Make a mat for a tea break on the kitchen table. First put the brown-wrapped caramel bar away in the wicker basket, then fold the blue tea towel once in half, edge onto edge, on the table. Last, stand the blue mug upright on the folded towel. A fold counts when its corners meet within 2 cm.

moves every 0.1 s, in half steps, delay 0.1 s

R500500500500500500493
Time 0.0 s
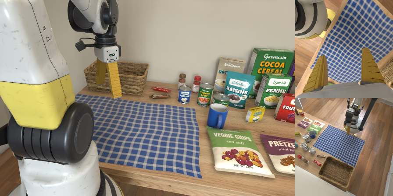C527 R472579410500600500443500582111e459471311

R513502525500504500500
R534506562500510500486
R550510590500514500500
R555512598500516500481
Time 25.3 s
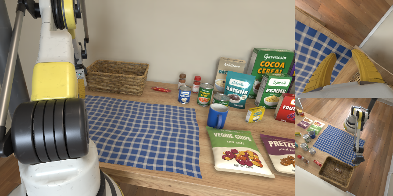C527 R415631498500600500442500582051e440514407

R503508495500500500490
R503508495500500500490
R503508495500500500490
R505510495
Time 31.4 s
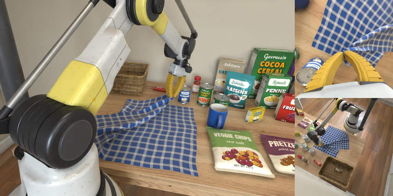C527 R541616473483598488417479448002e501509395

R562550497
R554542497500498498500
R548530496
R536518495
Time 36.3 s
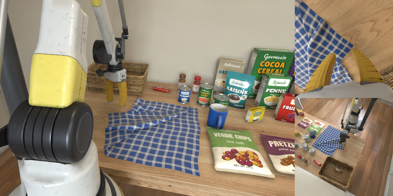C527 R472616451500600500416501554056e465481374

R483548494
hold
hold
hold
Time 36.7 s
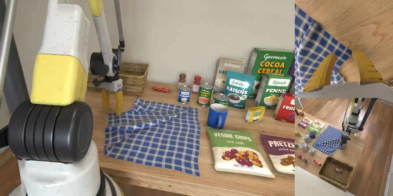C527 R469625450500600499416500554056e464486382

R500502502
R500506502
R502510502
R502510502
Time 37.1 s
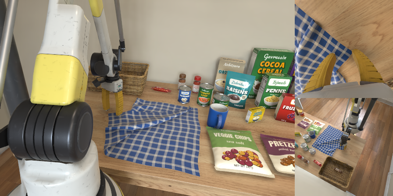C527 R468626451500600499416500554056e465486383

R501510504
R501512504
R502512502
R502510500
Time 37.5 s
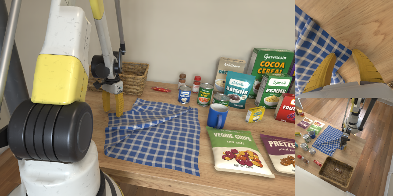C527 R469628451500600499416500554056e465488385

R500510500
R500510500
R500510500
R500510500
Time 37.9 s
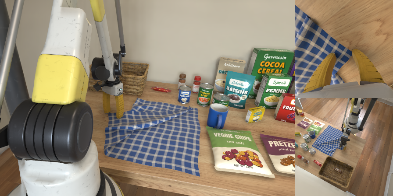C527 R469630451500600499416500554056e465489386

R500510500
R500500500
hold
hold
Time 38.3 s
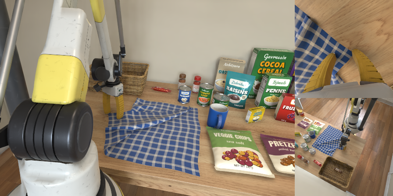C527 R469631451500600499416500554056e465489387

hold
hold
hold
R500502502
R500504502500500500490
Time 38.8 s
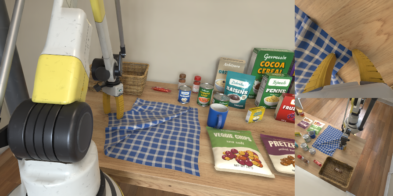C527 R469631451500600499416500554056e465489387

R502506498
R505506497502500500490
R505506497
R507506495
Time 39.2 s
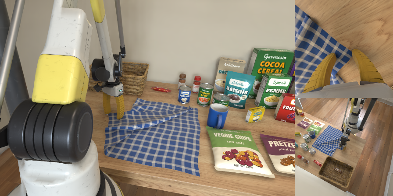C527 R469631451500600499416500554055e465489387

R507508495500500502490
R507508495500500502490
R509508494500502500490
R509508494
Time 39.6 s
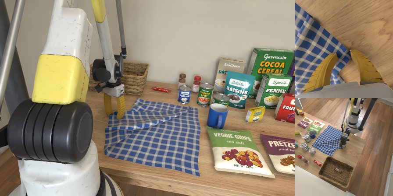C527 R470631450500600500416500554046e466489387

R509510494
R509510494500500502490
R509510494498500500490
R511510494498500500490
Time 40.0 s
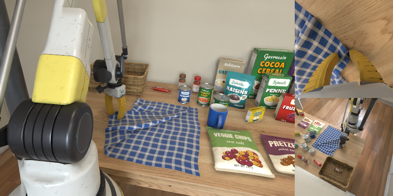C527 R472631450499600500416499554037e467489387

R509510496498500500490
R504510499500500500490
R502510498500500498490
R502510498498500498490
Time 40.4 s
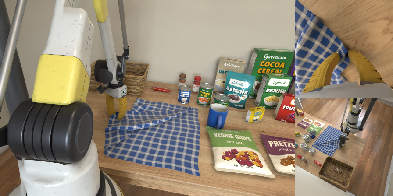C527 R473631449499600500416499554028e467489386

R502510498498500500500
R502510500500500500490
R502508498500500500490
R502508500500500500490
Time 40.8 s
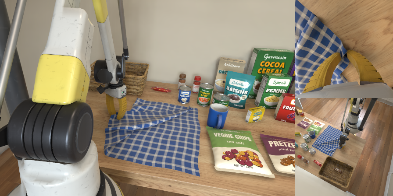C527 R473632449500600500416500554020e467489387

R502508500500500502490
hold
R502508500500500500494
R500506500500500500494
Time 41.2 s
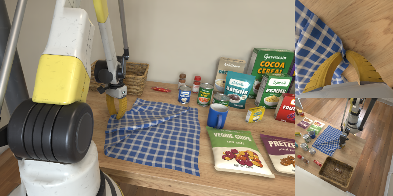C527 R473632449499600500416499554012e467489387

R500506500500500500493
hold
hold
hold
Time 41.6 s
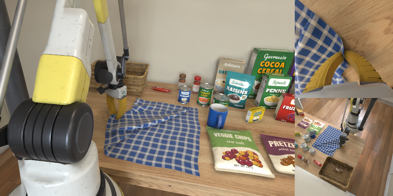C527 R473632449500600500416500554004e467489387

hold
hold
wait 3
R500502500
R500500500
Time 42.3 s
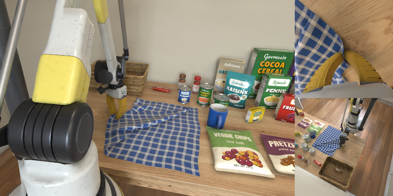C527 R473632449500600500416500554003e467489387

R500498500
R500490500
R502482500
R507470495
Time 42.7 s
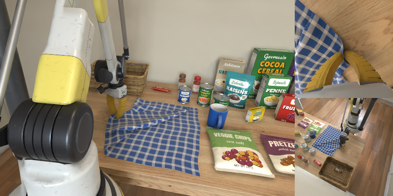C527 R473631449500600500416500554003e467489386

R512464492
R508474493
R503490497
hold
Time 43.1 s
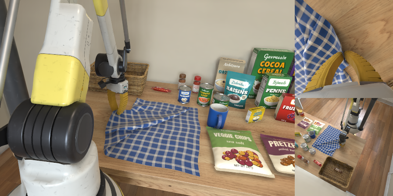C527 R475625448499600500416500554003e467485380

hold
R524464483502504502500
R548428465505508505500
R559410451507510508500
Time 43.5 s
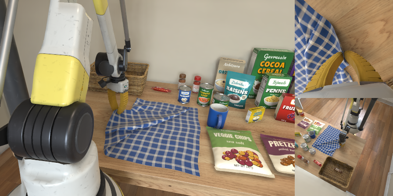C527 R476622447499600500416499555003e468483377

R557414455507508506500
R556414457507508506500
R559412453507508506500
R559418453507508506500
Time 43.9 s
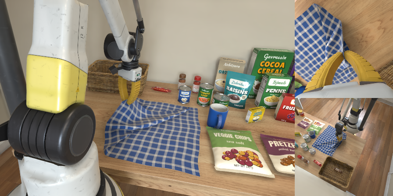C527 R489603437494600505420492560003e469473355

R561424452507510506500
R563440444507512508500
R569460437509512508500
R574484430510512508500
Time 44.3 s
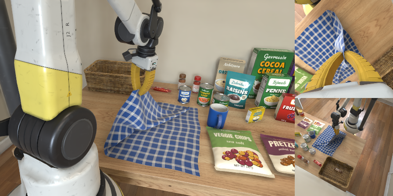C527 R502587426489599511425484565003e465470337

R575502424510514508500
R568526429509514508500
R559544433507512508500
R554558438505510507500
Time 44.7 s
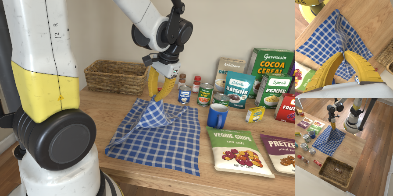C527 R517587411483596521433473570003e464469332

R550568439505510507500
R547574441505510507500
R547574441505510505500
R547574441505510505500
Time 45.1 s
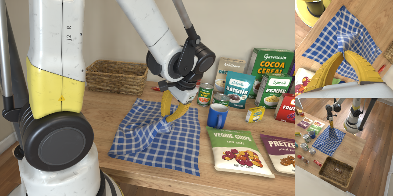C527 R527600398479594528441465573003e476471339

R547572443505508507500
R547570444503508507500
R544568448501506504500
R539560453
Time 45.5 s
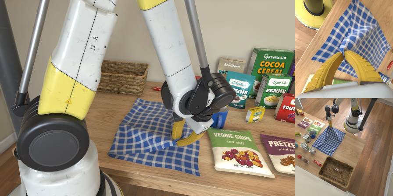C527 R537616386476591534448458574003e497477343

R536552457
R533538462498500500500
R527522471
R516510483
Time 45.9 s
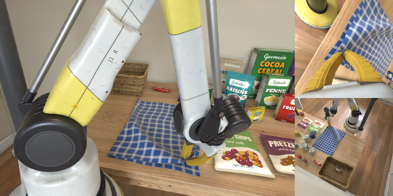C527 R545627377476590535449457574003e512485342

hold
hold
R500498502498500500500
hold
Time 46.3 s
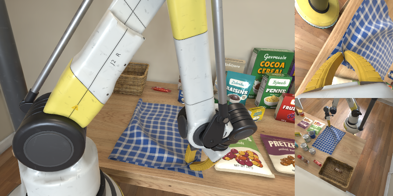C527 R547628375476591535449458575003e514486341

R500500500
hold
R500500500500500500523
hold
hold
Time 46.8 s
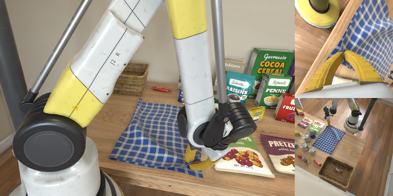C527 R547628375476591534449458575003e513486341

hold
hold
hold
R503502497498500500500
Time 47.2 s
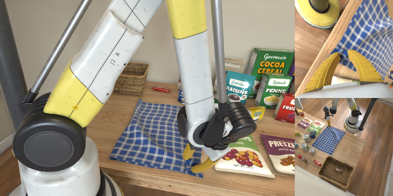C527 R547628375476591534449458575027e513486341

R509504486488500491500
R518506475475500482500
R520504472470500479500
R521504470470500479500
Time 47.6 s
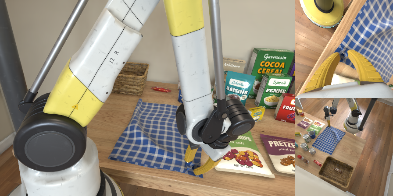C527 R549628372482595526447468578027e511485342

R521506470470500479500
R521504470468500477500
R523502470468500477500
R520500472472500480500
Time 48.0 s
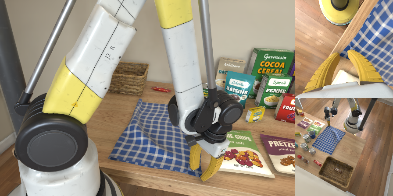C527 R553630366496600505444494582027e507483346

R512504484482500488500
R503508495
hold
hold
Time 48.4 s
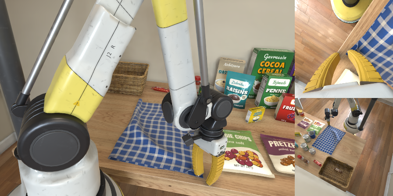C527 R556630362505599491444510582027e506483348

hold
R502502500
hold
hold
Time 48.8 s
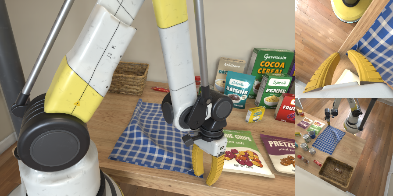C527 R556630362505599491444510582027e506483348

hold
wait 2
R500494500
R497470503
R495446513
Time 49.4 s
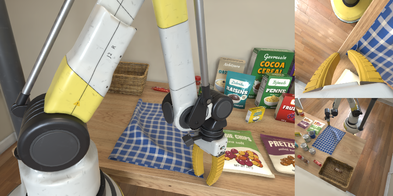C527 R556630362505599491444510582027e506483348

R488440538504500501500
R484450566509500504500
R482458584512500509500
R482462582512500509500
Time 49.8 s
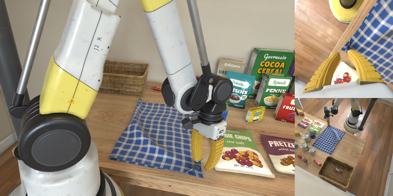C527 R554619370504600494444507582027e494477346

R488478548
R494492519
hold
hold
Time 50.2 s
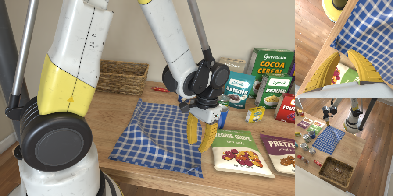C527 R552614381500600499444501583027e490475346

R478530495502494500487
R457560489502490500500
R462568488500492500500
R476558487500494502500
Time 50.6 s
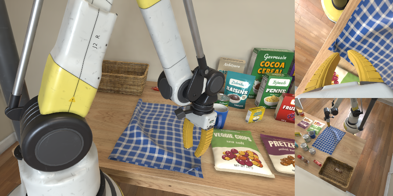C527 R547620380500600500441500581027e494477348

R495542485
R510526480
R518512475
R522504474
